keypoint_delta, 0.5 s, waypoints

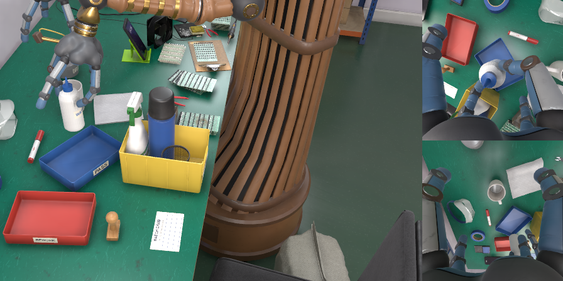R -410 801 1369, -2 100 -1, 61 0 -80, 195, tips 0 -110 179, 109 0 179, 0 109 179, -109 0 179. L -333 852 1102, -26 92 -30, -88 -10 46, 47, tips 0 30 179, 115 0 177, -1 -36 180, -116 0 177. Camera 1096, 4 67 74, 100 -6 0

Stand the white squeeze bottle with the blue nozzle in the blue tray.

R500500500 L469565469511501491486498504t500492497i500500500m501514494r499500500
